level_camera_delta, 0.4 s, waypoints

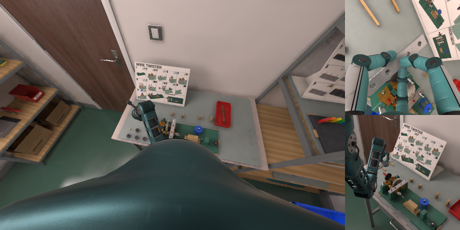R -167 661 401, 9 84 53, 93 -26 24, 12, tips 0 -21 152, 2 1 144, -17 10 152. Base. Camera 824, 0 87 50, 100 0 0

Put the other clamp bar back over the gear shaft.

R572502440500500499488t500515493i500500500m518489490 B500500500
